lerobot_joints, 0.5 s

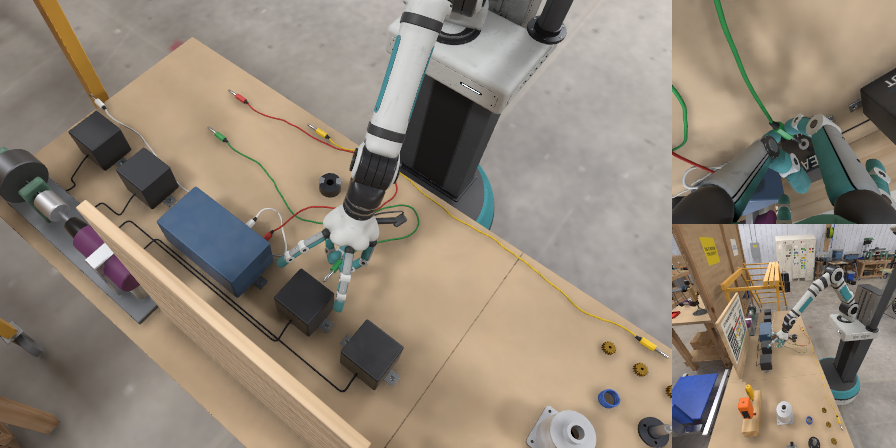R joints -16 32 103 -15 25 29, 669 151 50, 38 0 -93, 93 0 38, 158, tips 0 28 100, 13 -2 145, 69 95 129, -69 95 130, -12 -3 146. Torso joints 673. Base. Camera 1014 408 1008, -38 -29 -88, -63 78 1
{"j1.pos": -16.3, "j2.pos": 31.8, "j3.pos": 102.7, "j4.pos": -14.9, "j5.pos": 24.9, "j6.pos": 29.0, "grip.pos": 100, "thumb_x.pos": 0.0, "thumb_y.pos": 27.8, "thumb_z.pos": 99.5, "index_x.pos": 12.6, "index_y.pos": -2.4, "index_z.pos": 145.2, "middle_x.pos": 68.5, "middle_y.pos": 95.0, "middle_z.pos": 129.4, "ring_x.pos": -68.8, "ring_y.pos": 94.9, "ring_z.pos": 129.6, "little_x.pos": -12.0, "little_y.pos": -3.1, "little_z.pos": 145.9, "t1.pos": 673.2, "forward.pos": 0.0, "left.pos": 0.0, "turn_left.pos": 0.0}

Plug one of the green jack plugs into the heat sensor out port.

{"j1.pos": -15.5, "j2.pos": 34.4, "j3.pos": 98.6, "j4.pos": -13.5, "j5.pos": 26.3, "j6.pos": 26.8, "grip.pos": 100, "thumb_x.pos": 0.0, "thumb_y.pos": 27.7, "thumb_z.pos": 99.1, "index_x.pos": 4.3, "index_y.pos": -1.3, "index_z.pos": 140.8, "middle_x.pos": 68.8, "middle_y.pos": 95.2, "middle_z.pos": 129.1, "ring_x.pos": -68.9, "ring_y.pos": 94.1, "ring_z.pos": 129.4, "little_x.pos": -4.8, "little_y.pos": -3.0, "little_z.pos": 142.6, "t1.pos": 673.2, "forward.pos": 0.0, "left.pos": 0.0, "turn_left.pos": 0.0}
